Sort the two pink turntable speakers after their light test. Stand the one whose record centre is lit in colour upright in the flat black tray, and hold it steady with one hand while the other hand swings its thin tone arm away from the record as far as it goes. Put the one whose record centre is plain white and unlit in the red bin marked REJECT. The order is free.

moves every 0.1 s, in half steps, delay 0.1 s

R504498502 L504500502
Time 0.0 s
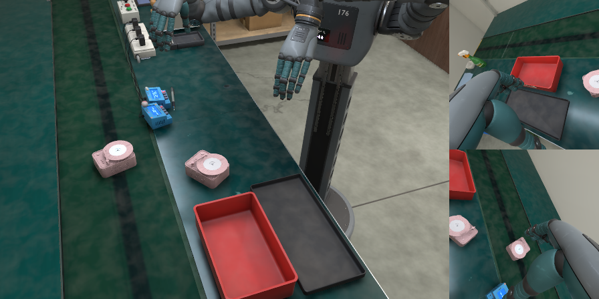C541 R465628514500600500454500411096t515488623i521606624m504606625r487607622l472604602e476635572 L536634468500600500545500589096t515512623i521394624m504394625r487393622l472396602e609575462

hold
hold
hold
L502498500
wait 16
R502504502 L504504502
R502516502e500516500 L504516502e498518500
R504530500e500530500 L502530502e498534500
R504542500e500542500 L502542500e496544498
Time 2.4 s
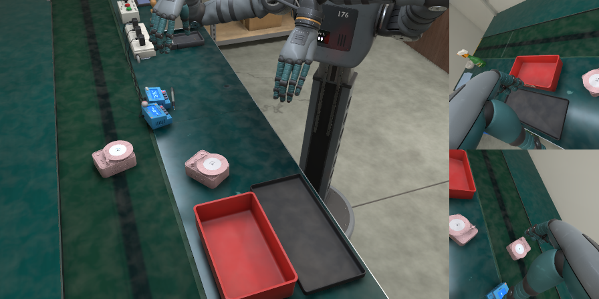C541 R465631514500600500454500411096t515488623i521606624m504606625r487607622l472604602e477637572 L537637468500600500545500589096t515512623i521394624m504394625r487393622l472396602e609576462

R502550502e504552498 L502550500e496546496
R502546502e502548498 L504548502e496544498
R504540502e500542500 L504542502e498542500
R504540502e500542500 L504540502e498542500
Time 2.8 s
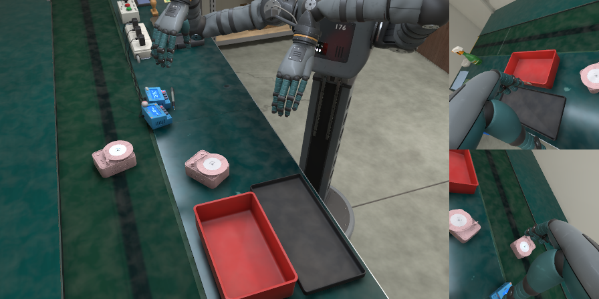C541 R465642514501600500454500411096t515488623i521606624m504606625r487607622l472604602e477647572 L537647468500600500545500589096t515512623i521394624m504394625r487393622l472396602e609586461

R504538502e500540500 L502538502e498542500
R502538502e500540500 L502540502e498542500
R502540502e500540500 L502540502e498542498
R502538500e500538500 L504538500e498542498
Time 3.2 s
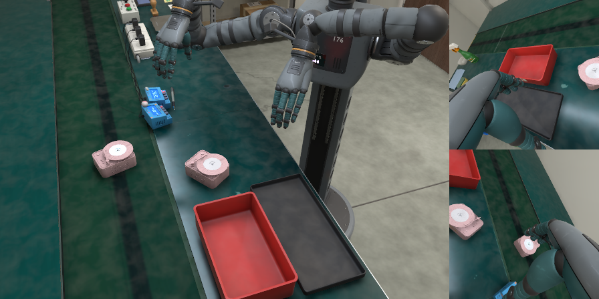C541 R465651514501600500454500411096t515488623i521606624m504606625r487607622l472604602e477656572 L537656468500600500545500589096t515512623i521394624m504394625r487393622l472396602e609595461

R504528500e496528502 L504528500e500538502
R504512502e496512504 L502514502e500524504
L502502502
hold
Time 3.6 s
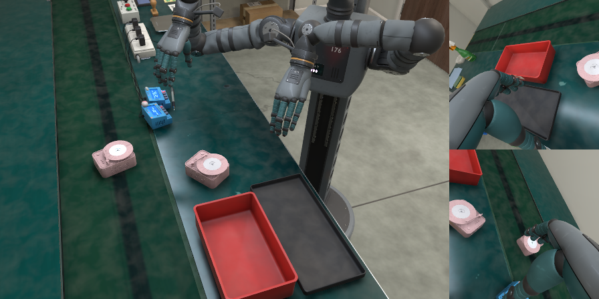C541 R465656514500600500454500411096t515488623i521606624m504606625r487607622l472604602e476662572 L536661468500600500545500589096t515512623i521394624m504394625r487393622l472396602e609602462

hold
R502502500
hold
Lt500502500i500497499m500499500
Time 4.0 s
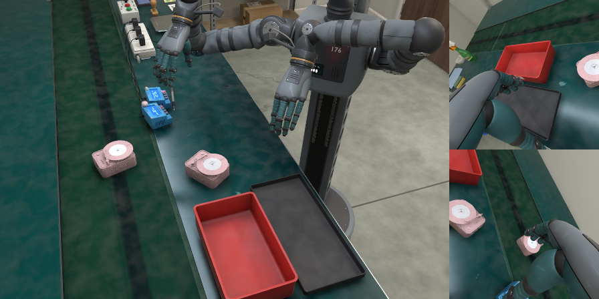C541 R465656514500600500454500411096t515488623i521606624m504606625r487607622l472604602e476662572 L537661468500600500545500589096t515512623i521394624m504394625r487393622l472396602e609602462

Lt500509496i500490495m500494497r500497499l500499499
Lt500516491i500483489m500487492r500492495l499494496
Lt503519487i500480485m500480486r500483488l498487490
Lt500515488i500485488m500486489r500481486l498484486
Lt500509492i500492492m500491492l499486486
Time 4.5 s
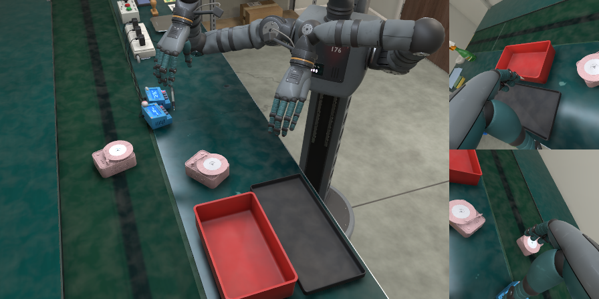C541 R465656514500600500454500411096t515488623i521606624m504606625r487607622l472604602e476662572 L537661468500600500545500589096t516528614i521378615m504380617r487384616l471390598e609602462

Lt497503496m500495495r500493494l499491490
Lr500497497
Lt500499500i500501501m500500501r500501501l500501501
L492502503500502504500t501494506i500507506m500507507r500508507l501505506
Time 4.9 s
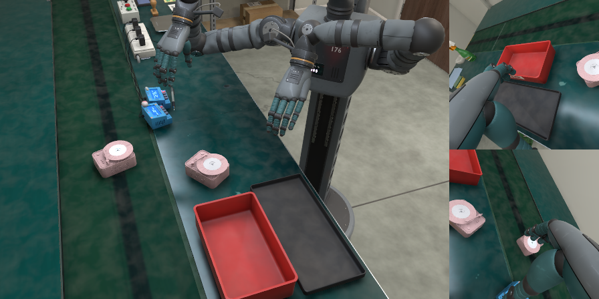C541 R465656514501600500454500411096t515488623i521606624m504606625r487607622l472604602e476662572 L537661468500600500545500589096t514536606i521370607m504370608r487370605l470378587e609602462

L478506504502504506500t501489510i500512510m500512510r500512510l501505505
L466510503503504508500t500490508i500511509m500511508r500508506l501505505
L460514503503504510500t500493505i500505504m500506504r500505504
L454518504503506510500t500498501m500501500
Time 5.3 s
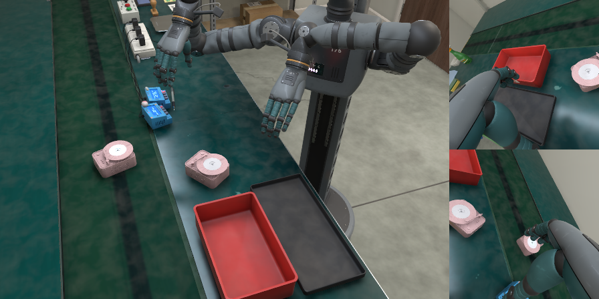C541 R465656514500600500454500411096t515488623i521606624m504606625r487607622l472604602e476662572 L532662468496600501547501588096t515526615i521381616m504381618r487380614l471384593e607604461

L452520504503506510500t500507495i500501501m500500501r500501500
L446522504503504510500t500502498m500501501r500501500
L438524507501504512500t500499501m500501501
L433528509501506512500t500496502i500501500
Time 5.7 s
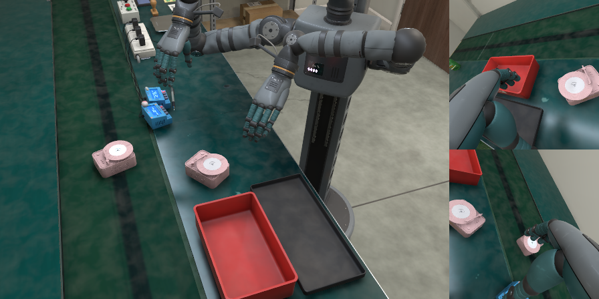C541 R465656514500600500454500411096t515488623i521606624m504606625r487607622l472604602e476662572 L520667469490599504550502586096t515528614i521383618m504383619r487382615l472386595e599608461

L433530511503508512500t500496502i500502500m500501500
L433532509503506512500t500498501i500501500m500501500e452546504
L434534509503506512500t501499501i500499500m500500499e454566498
L436536509503506514500t500500501i500499500m500499500e458574497
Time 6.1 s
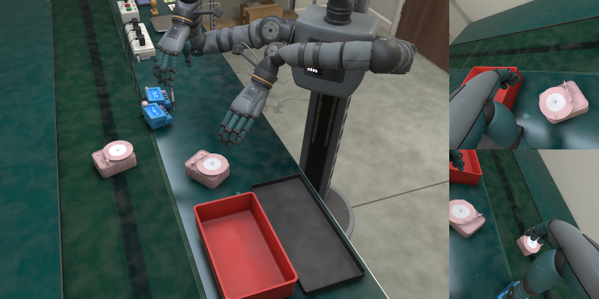C541 R465656514500600500454500411096t515488623i521606624m504606625r487607622l472604602e476662572 L504674471482598507554504584096t515523617i521385618m504384619r487383615l472386595e588616462

L440540509503506514500e460580501
L446542508503506512500t499500500e464584505
L452542508503506512500e469584508
L462542505503506512500e479576508
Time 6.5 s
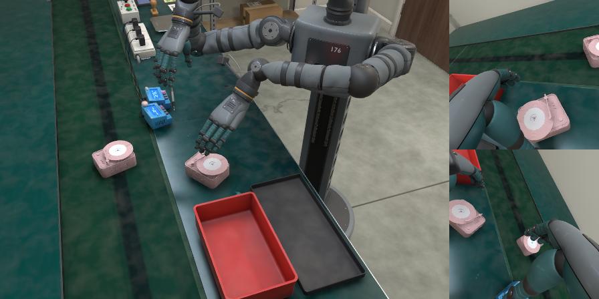C541 R465656514500600500454500411096t515488623i521606624m504606625r487607622l472604602e476662572 L490683473474596510558507581096t515523618i521384618m504383619r487383615l472386595e580633462

L472544502503504510500e489556509
L482542503501504510500e494544506
L488536505501504510500e498540504
L496524504e498530504
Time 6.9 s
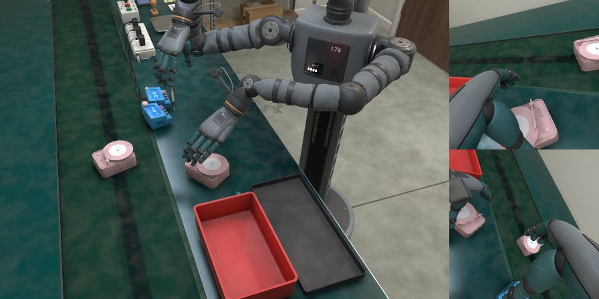C541 R465656514500600500454500411096t515488623i521606624m504606625r487607622l472604602e477662572 L482692474468594513560510579096t515522618i521384618m504383619r487383615l472386595e577645464

hold
L502498502500500502500
hold
L504500500
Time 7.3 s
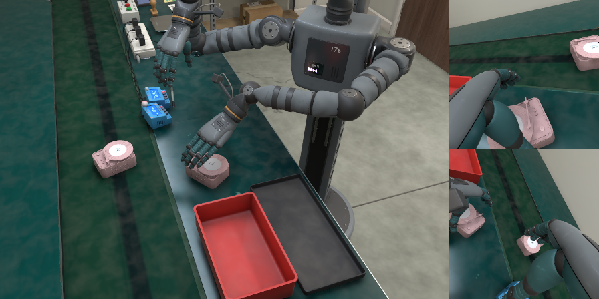C541 R465656514501600500454500411096t515488623i521606624m504606625r487607622l472604602e476662572 L481695474465593514561511579096t515522618i521384618m504383619r487383615l472386595e577649464

L504506500
L504514502
L502520502
L502526500
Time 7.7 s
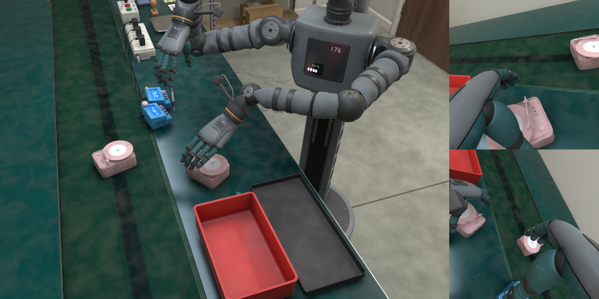C541 R465656514500600500454500411096t515488623i521606624m504606625r487607622l472604602e476662572 L481697474465593514561511579096t515522618i521384618m504383619r487383615l472386595e577650464

L502530500e500528506
L504532502e501538508
L504528500e501532508
L504522498
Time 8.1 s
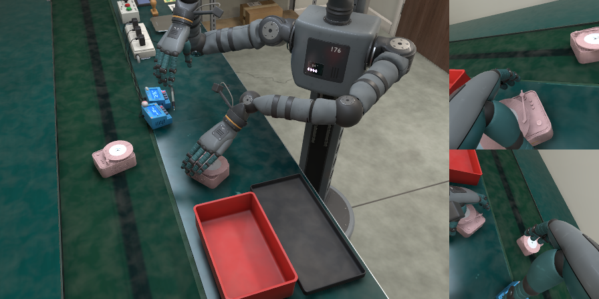C541 R465656514501600500454500411096t515488623i521606624m504606625r487607622l472604602e476662572 L481703474465593514561511579096t515522618i521384618m504383619r487383615l472386595e577656465

L502514500
hold
hold
hold
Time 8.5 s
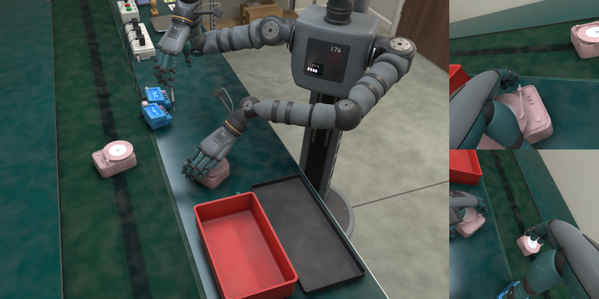C541 R465656514500600500454500411096t515488623i521606624m504606625r487607622l472604602e476662572 L481707474465593514561511579096t515522618i521384618m504383619r487383615l472386595e578658465

hold
L504498500
L504496500
L504496502
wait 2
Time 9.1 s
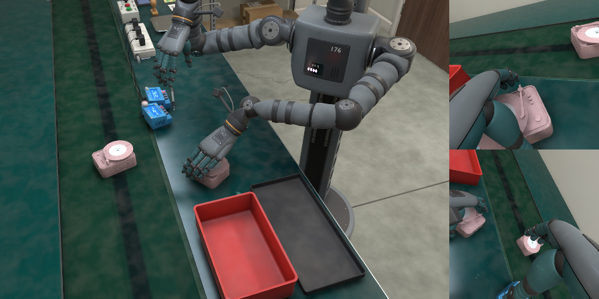C541 R465656514501600500454500411096t515488623i521606624m504606625r487607622l472604602e476662572 L481707474465593514561511579096t515522618i521384618m504383619r487383615l472386595e578658465

Lt497501499m500504503r499504503
Lt493497502m500510503r500512504
Lt495487506m500512503r499512504
Lt498488505m499512502r498512503
Lt502483505m497505504r495511503
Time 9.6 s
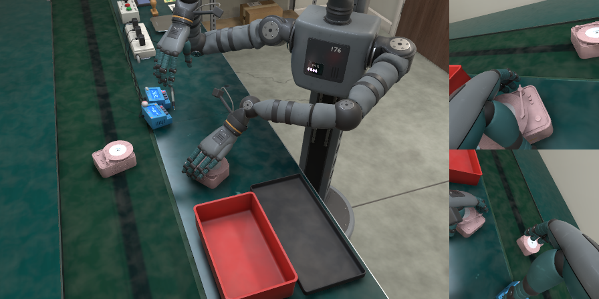C541 R465656514501600500454500411096t515488623i521606624m504606625r487607622l472604602e476662572 L481707474465593514561511579096t509518620i521384618m504392622r487393619l472386595e578658465

Lt504474505m498505503r496511502
Lt503476504m499506503r498510502
Lt502477502m500508502r499510502
Lt501476501m500508502r499511501
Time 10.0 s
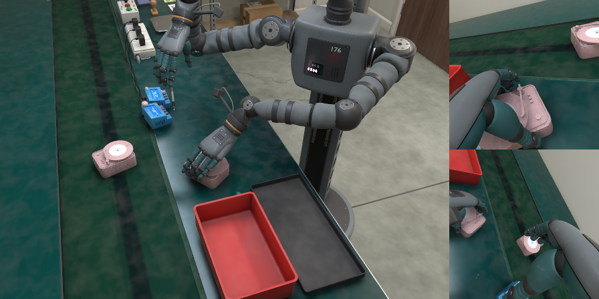C541 R465656514500600500454500411096t515488623i521606624m504606625r487607622l472604602e476662572 L481707474465593514561511579090t513497626i521384618m502400626r483402621l471386595e578658465

Lt501476501m501510502
L504500500t500476500m501510501
Lt499476500
Lt498475500
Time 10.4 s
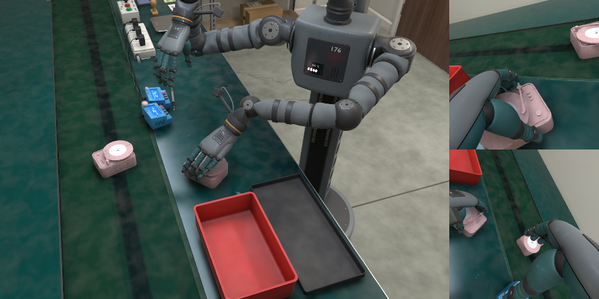C541 R465656514500600500454500411096t515488623i521606624m504606625r487607622l472604602e476662572 L481706474465593514561511578088t516493627i521384618m501399627r481401622l470386595e578658465

Lt497476500
L504496500
L502490500
L502484502
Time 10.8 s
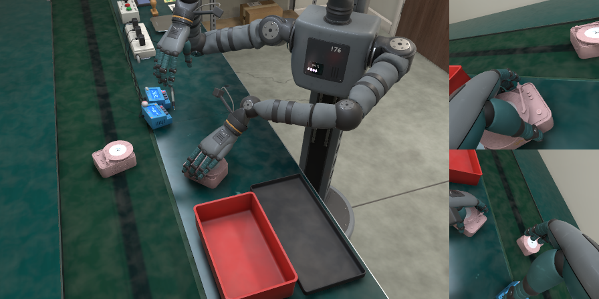C541 R465656514501600500454500411096t515488623i521606624m504606625r487607622l472604602e476662572 L481706474465593514561511578087t517493628i521384618m501398627r481401622l470386595e578658465

L502478504
L502476504
L502474502
L502476500
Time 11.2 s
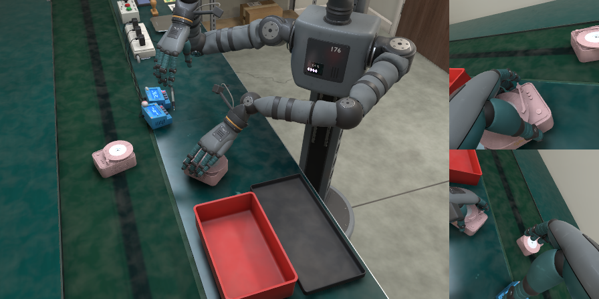C541 R465656514500600500454500411096t515488623i521606624m504606625r487607622l472604602e476662572 L481703474465593514561511579087t517492628i521384618m500398627r481401622l470386595e578656464

L504480500
L504486500
hold
hold
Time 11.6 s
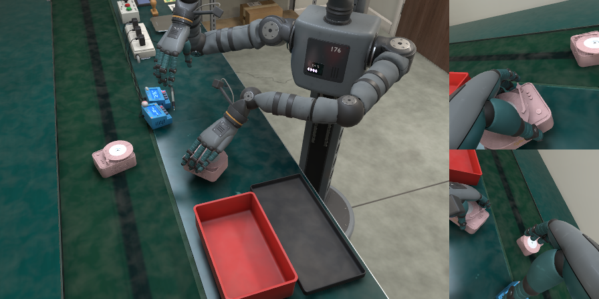C541 R465656514500600500454500411096t515488623i521606624m504606625r487607622l472604602e476662572 L481699474465593514561511579087t517492628i521384618m500398627r481401622l470386595e578654464

hold
L504486500500498500500
L506474498500496500500
L506466494500496500500
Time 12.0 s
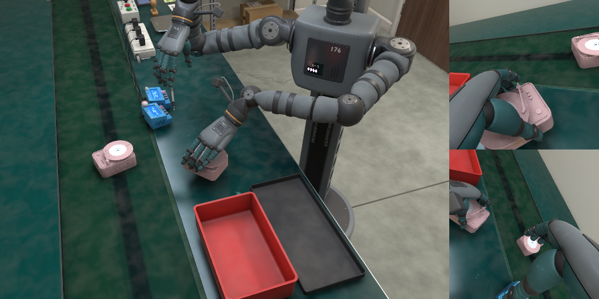C541 R465656514501600500454500411096t515488623i521606624m504606625r487607622l472604602e476662572 L481697473465593514560511579087t517492628i521384618m500398627r481401622l470386595e578653464

L507464487500494500500
L509462481498494500500
L510464477500494500500
L512464469500494500500
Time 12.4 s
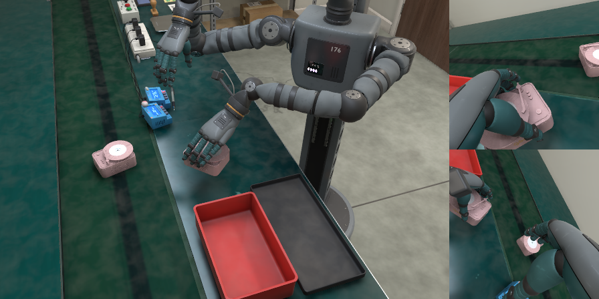C541 R465656514501600500454500411096t515488623i521606624m504606625r487607622l472604602e476662572 L482690470465593512557511582087t517492628i521384618m500398627r481401622l470386595e578649463

L513466463500494500500
L515468457500494500500
L516472453500494500500e513474487
L518474448498494500500e517472489
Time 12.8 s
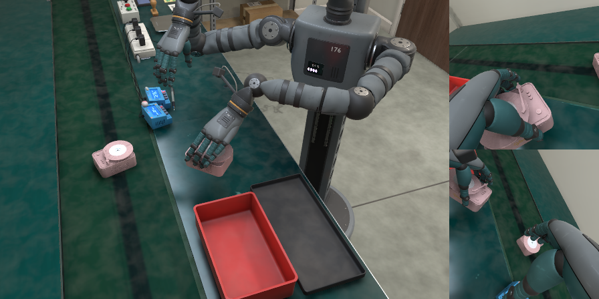C541 R465656514501600500454500411096t515488623i521606624m504606625r487607622l472604602e476662572 L485683461464593511553510584087t517492628i521384618m500398627r481401622l470386595e581645460

L520478448498494500500
L520484446500494500500
L520486444500494500500
L520490442500492500500
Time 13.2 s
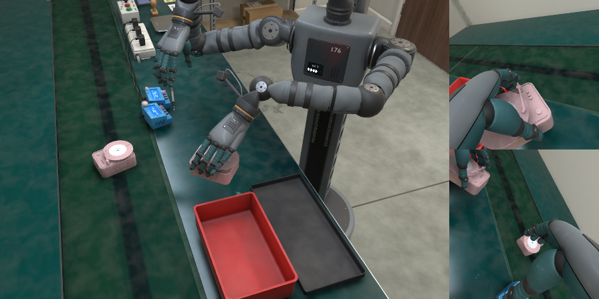C541 R465656514501600500454500411096t515488623i521606624m504606625r487607622l472604602e476662572 L488679449464593509549510587087t517492628i521384618m500398627r481401622l470386595e586641457

L522494442500492500500
L522496444498494500500
L522496444498494500500
L522498446500494500500
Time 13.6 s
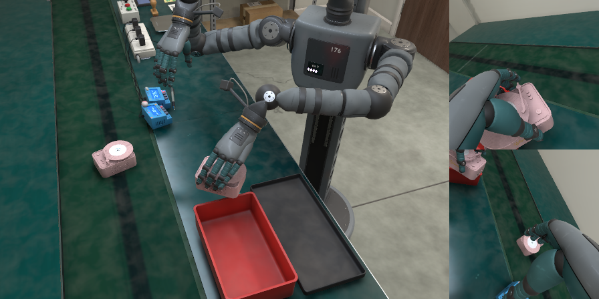C541 R465656514500600500454500411096t515488623i521606624m504606625r487607622l472604602e476662572 L492678436463593507544511589087t517492628i521384618m500398627r481401622l470386595e589641455

L520500444500492500500
L518500448498492500500
L518498452498494500500
L519502456500494500500
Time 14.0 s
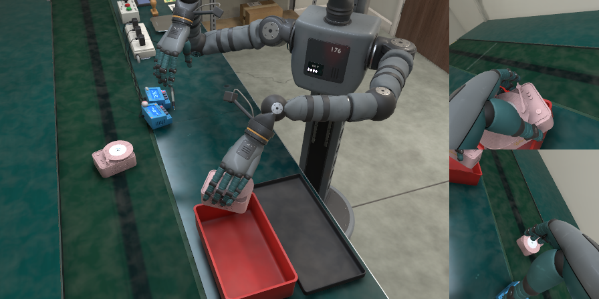C541 R465656514500600500454500411096t515488623i521606624m504606625r487607622l472604602e476662572 L496679424463593505540511591087t517492628i521384618m500398627r481401622l470386595e591641454

L517504459500494500500
L515508463500494500500
L514512469498494500500
L512516479498494500500
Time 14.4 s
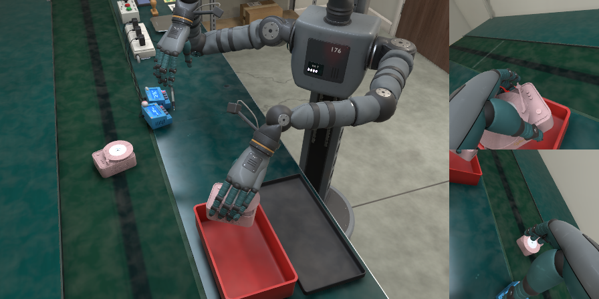C541 R465656514500600500454500411096t515488623i521606624m504606625r487607622l472604602e476662572 L499680414463593504536510593087t517492628i521384618m500398627r481401622l470386595e592642454

L511516487
L508508493
hold
hold
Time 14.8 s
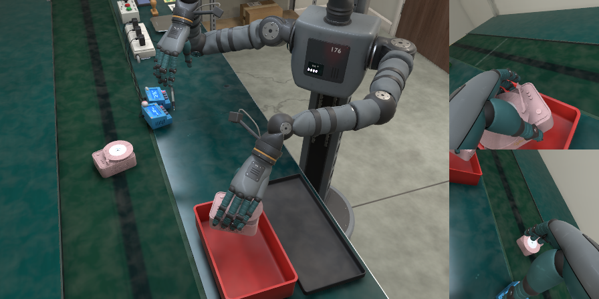C541 R465656514501600500454500411096t515488623i521606624m504606625r487607622l472604602e476662572 L500683411463593503534511594087t517492628i521384618m500398627r481401622l470386595e592644454

L504498504
hold
L504504502
L504512504
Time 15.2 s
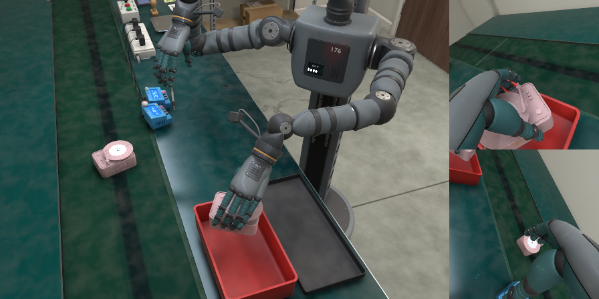C541 R465656514501600500454500411096t515488623i521606624m504606625r487607622l472604602e476662572 L500684411463593503534511594087t517492628i521384618m500398627r481401622l470386595e592644454

L504524504
L506532502
L504538500
L502538500
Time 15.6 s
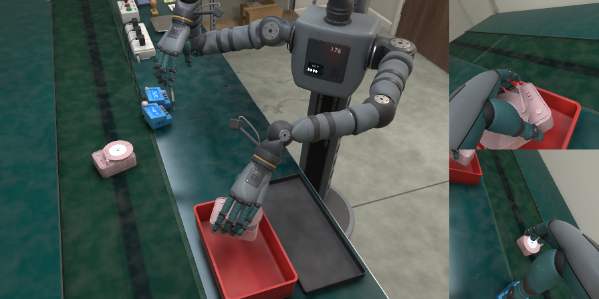C541 R465656514501600500454500411096t515488623i521606624m504606625r487607622l472604602e476662572 L500690412463593503534511594087t517492628i521384618m500398627r481401622l470386595e592646454

L502538502
L506536502
L506532504
L504526502
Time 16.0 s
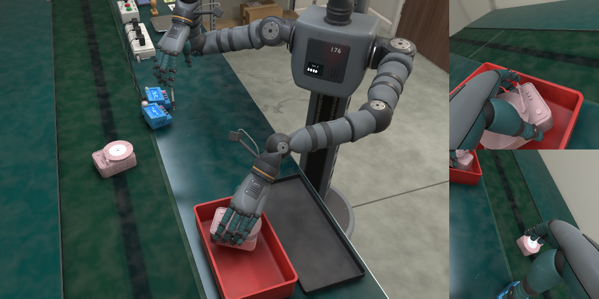C541 R465656514500600500454500411096t515488623i521606624m504606625r487607622l472604602e476662572 L500699411463593503534511594087t517492628i521384618m500398627r481401622l470386595e591651454

L502518502
L504506502
hold
hold
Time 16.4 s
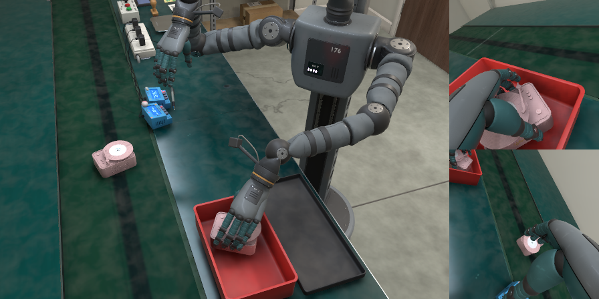C541 R465656514500600500454500411096t515488623i521606624m504606625r487607622l472604602e476662572 L500702411463593503534511594087t517492628i521384618m500398627r481401622l470386595e591653455

hold
L502498502
L502504500
L502506500
L502506502
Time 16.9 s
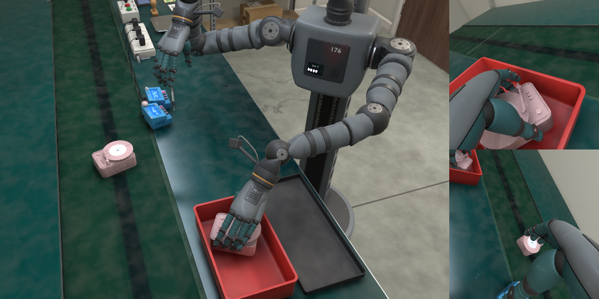C541 R465656514500600500454500411096t515488623i521606624m504606625r487607622l472604602e476662572 L500703411463593503534511594087t517492628i521384618m500398627r481401622l470386595e591653455

L504504502
L506504502
L506504502
L502502502
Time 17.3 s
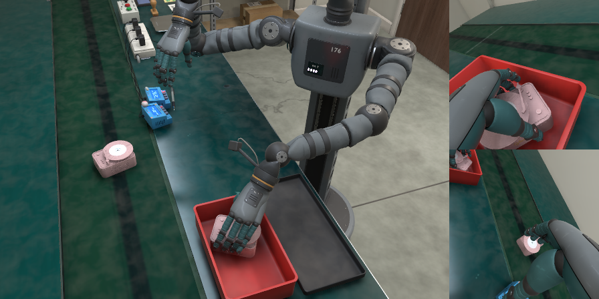C541 R465656514501600500454500411096t515488623i521606624m504606625r487607622l472604602e476662572 L500705411463593503534511594087t517492628i521384618m500398627r481401622l470386595e590654455

L502502502
L502502504
L504502504
L504504504
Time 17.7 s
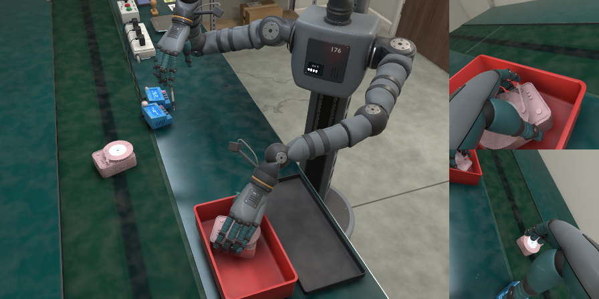C541 R465656514500600500454500411096t515488623i521606624m504606625r487607622l472604602e476662572 L500705411463593502534511594087t517492628i521384618m500398627r481401621l470386595e590655456

L504504504
L504498502500500500500
hold
hold
hold
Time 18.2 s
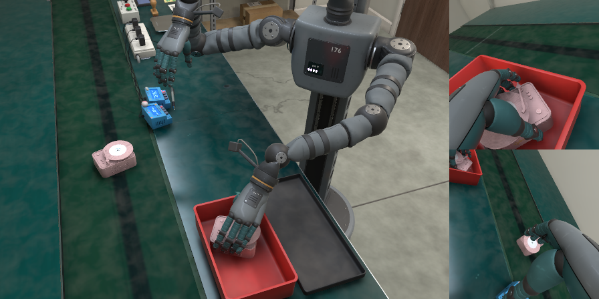C541 R465656514501600500454500411096t515488623i521606624m504606625r487607622l472604602e476662572 L500705411463593502534512593087t517492628i521384618m500397627r481400621l470386595e590655456

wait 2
L504498504502498500500t495502499m500492499r500495500
Lt494505499m499488497r498488497
Lt495507499m499488497r497488497
Lt498507499m500491498r498488496
Lt499508498m502497500r502494499
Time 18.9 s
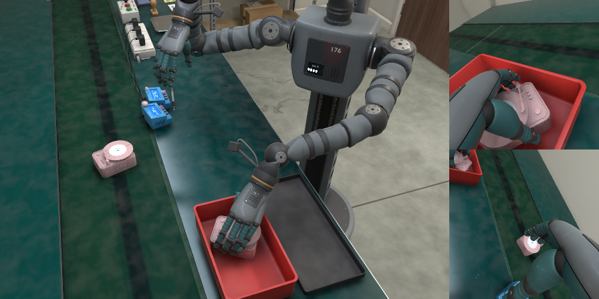C541 R465656514501600500454500411096t515488623i521606624m504606625r487607622l472604602e476662572 L500705411463593502533511594096t512496627i521384618m500386625r480390620l470386595e590655456

Lt498509498m503501500r504497500
Lt498509498m503502500r504500500
Lt499507498r503500500
L502500502r502500500
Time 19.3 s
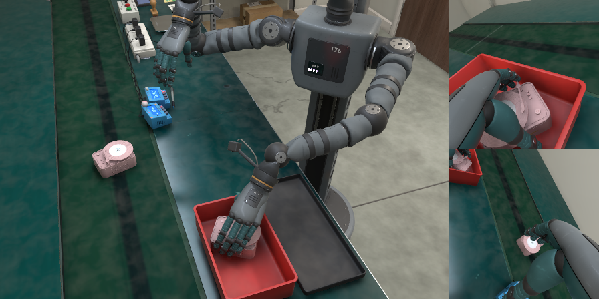C541 R465656514500600500454500411096t515488623i521606624m504606625r487607622l472604602e476662572 L500705411463593502533511594096t510507624i521384618m502385624r484384619l471386595e590655456

Lm501500500
hold
Lt500501500
L504498502
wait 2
L504498504
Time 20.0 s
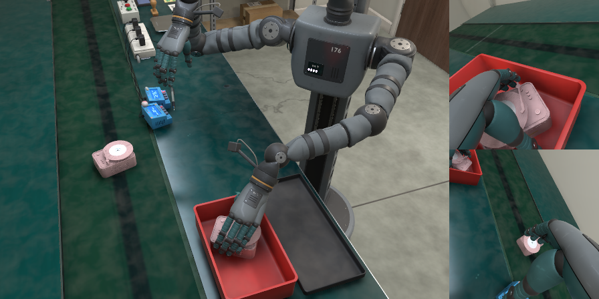C541 R465656514500600500454500411096t515488623i521606624m504606625r487607622l472604602e476662572 L500706411463593502533511594096t509511623i521384618m504385624r486384619l472386595e590655456

hold
hold
hold
L504482502500502502500
L504466502
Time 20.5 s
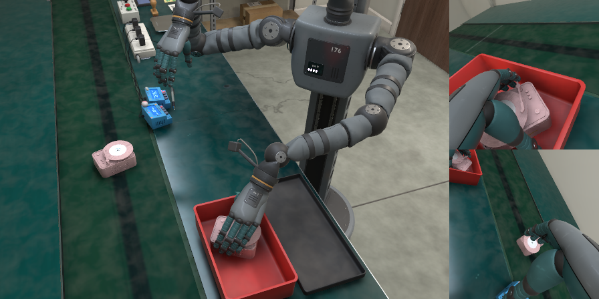C541 R465656514501600500454500411096t515488623i521606624m504606625r487607622l472604602e476662572 L500705411463593502533511594096t509511623i521384618m504385624r486384619l472386595e590655456

L504456502
L506452504
L514444501
L520442500500502500500
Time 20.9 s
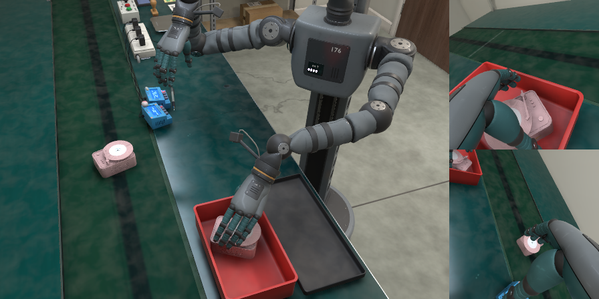C541 R465656514501600500454500411096t515488623i521606624m504606625r487607622l472604602e476662572 L500697411462593503534511594096t509511623i521384618m504385624r486384619l472386595e592650454

L530440502498504498500
L540442501500506498500
L552448500500508500500
L560456499500508500500
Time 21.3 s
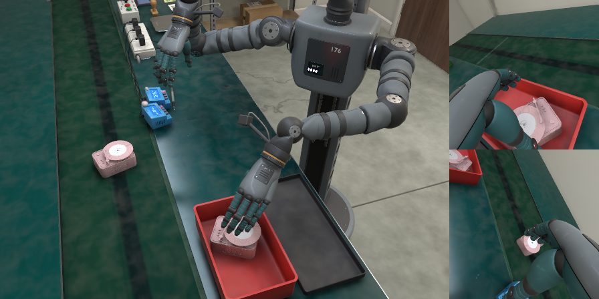C541 R465656514501600500454500411096t515488623i521606624m504606625r487607622l472604602e476662572 L506684411463593503536511593096t509511623i521384618m504385624r486384619l472386595e599644450

L568468497500508498500
L574478494500508498500
L578484494500508498500
L580488496502508498500
